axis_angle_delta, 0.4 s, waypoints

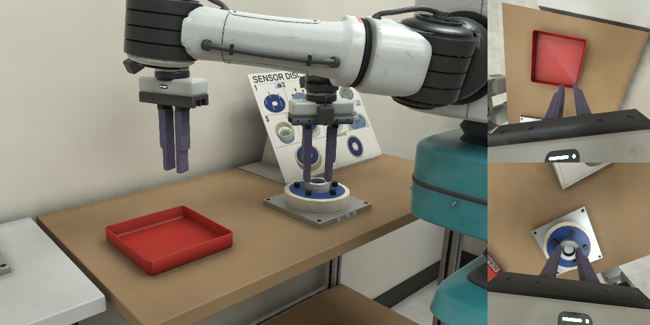R 400 22 914, 0 0 -100, -54 -84 0, 36. L 499 319 974, 0 0 -100, 95 31 0, 22. Base. Camera -253 765 1236, 74 -61 -29, -63 -77 0

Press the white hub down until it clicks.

right position: 0.0 0.0 -0.4; rotation: -0.12 0.89 -0.43 0.4; gripper: 3.6
left position: 0.1 0.1 -0.1; rotation: -1.00 -0.01 -0.03 0.6
base: 0.0 0.0 0.0
